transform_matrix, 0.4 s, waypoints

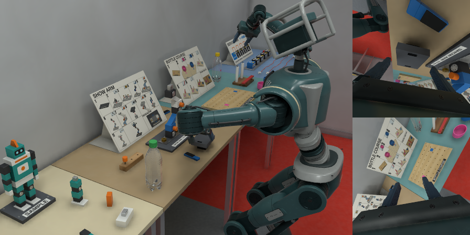R 440 -443 404, 52 -25 -82, -74 -61 -28, 58. L 408 78 80, 5 -64 -76, 100 8 0, 104. Base. Camera -256 1430 861, 46 -78 -42, -86 -51 0
right matrix: 0.430 -0.739 0.519 0.440 -0.753 -0.611 -0.246 -0.443 0.499 -0.285 -0.819 0.404; gripper: 0.058
left matrix: -0.064 0.996 0.055 0.408 0.762 0.084 -0.642 0.078 -0.644 0.001 -0.765 0.080; gripper: 0.104
base: 0.000 0.000 0.000

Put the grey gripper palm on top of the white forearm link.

right matrix: 0.430 -0.738 0.520 0.440 -0.752 -0.611 -0.245 -0.443 0.499 -0.286 -0.818 0.405
left matrix: -0.060 0.997 0.055 0.406 0.763 0.082 -0.642 0.049 -0.644 0.003 -0.765 0.042
